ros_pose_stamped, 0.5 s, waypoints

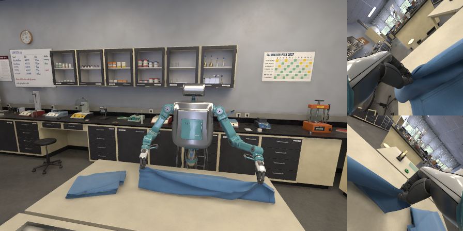R 498 -330 170, 21 0 -98, 98 0 21, 0, tips 15 34 124, 21 49 125, 7 48 126. L 485 493 147, 21 1 -98, -98 -6 -21, 0, tips 16 -33 125, 22 -49 125, 7 -49 125. Base. Camera 1576 92 778, -97 -18 -18, -18 98 1
right_pose: {position: {x: 0.4984, y: -0.3298, z: 0.1696}, orientation: {x: 0.702, y: 0.704, z: 0.076, w: 0.076}}
right_gripper: {position: 0.0000}
right_thumb: {thumb_x: 0.0153, thumb_y: 0.0342, thumb_z: 0.1244}
right_index: {index_x: 0.0209, index_y: 0.0486, index_z: 0.1251}
right_middle: {middle_x: 0.0066, middle_y: 0.0479, middle_z: 0.1256}
left_pose: {position: {x: 0.4854, y: 0.4929, z: 0.1475}, orientation: {x: -0.725, y: 0.681, z: -0.073, w: 0.079}}
left_gripper: {position: 0.0003}
left_thumb: {thumb_x: 0.0162, thumb_y: -0.0334, thumb_z: 0.1248}
left_index: {index_x: 0.0221, index_y: -0.0485, index_z: 0.1251}
left_middle: {middle_x: 0.0074, middle_y: -0.0489, middle_z: 0.1253}
base: {forward: 0.0000, left: 0.0000, turn_left: 0.000}

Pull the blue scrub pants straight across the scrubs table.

right_pose: {position: {x: 0.3534, y: -0.3314, z: 0.1158}, orientation: {x: 0.686, y: 0.689, z: 0.165, w: 0.165}}
right_thumb: {thumb_x: 0.0184, thumb_y: 0.0642, thumb_z: 0.1114}
right_index: {index_x: 0.0186, index_y: 0.0280, index_z: 0.1143}
right_middle: {middle_x: 0.0054, middle_y: 0.0386, middle_z: 0.1193}
left_pose: {position: {x: 0.3786, y: 0.4935, z: 0.1160}, orientation: {x: -0.623, y: 0.748, z: -0.177, w: 0.146}}
left_gripper: {position: 0.0000}
left_thumb: {thumb_x: 0.0187, thumb_y: -0.0641, thumb_z: 0.1118}
left_index: {index_x: 0.0179, index_y: -0.0280, index_z: 0.1153}
left_middle: {middle_x: 0.0052, middle_y: -0.0392, middle_z: 0.1199}
